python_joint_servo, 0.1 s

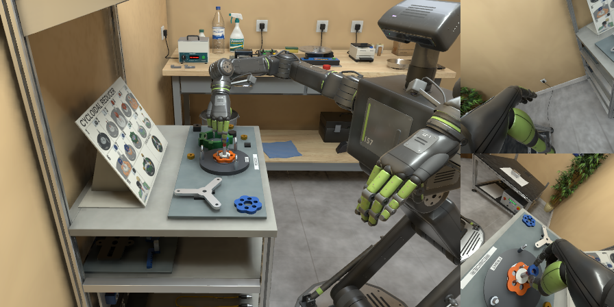R joints 107 77 -101 98 122 -71 -51, 431 -338 115, -1 -1 -100, 36 93 -1, 10, tips 16 29 124, 16 64 125, 7 45 63, -10 43 55, -22 41 51. L joints 118 79 -73 129 -86 98 -130, 350 306 261, -1 0 -100, -100 -1 1, 96, tips 15 12 123, 21 -106 124, 4 -106 125, -13 -107 122, -28 -104 102. Torso joints 354. Base. Camera 781 691 618, -30 -83 -46, -94 34 1
right.servo_j([1.874, 1.344, -1.771, 1.711, 2.135, -1.236, -0.896])
right.gripper.move(0.010)
right.move_thumb(0.016, 0.029, 0.124)
right.move_index(0.016, 0.064, 0.125)
right.move_middle(0.007, 0.045, 0.063)
right.move_ring(-0.010, 0.043, 0.055)
right.move_little(-0.022, 0.041, 0.051)
left.servo_j([2.060, 1.385, -1.277, 2.245, -1.505, 1.704, -2.272])
left.gripper.move(0.096)
left.move_thumb(0.015, 0.012, 0.123)
left.move_index(0.021, -0.106, 0.124)
left.move_middle(0.004, -0.106, 0.125)
left.move_ring(-0.013, -0.107, 0.122)
left.move_little(-0.028, -0.104, 0.102)
torso.move(0.354)
base.move(0.000, 0.000, 0.000)

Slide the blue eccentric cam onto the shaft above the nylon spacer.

right.servo_j([1.866, 1.343, -1.770, 1.707, 2.142, -1.240, -0.922])
right.gripper.move(0.000)
right.move_thumb(0.018, 0.045, 0.120)
right.move_index(0.018, 0.048, 0.120)
right.move_ring(-0.010, 0.044, 0.055)
right.move_little(-0.021, 0.041, 0.051)
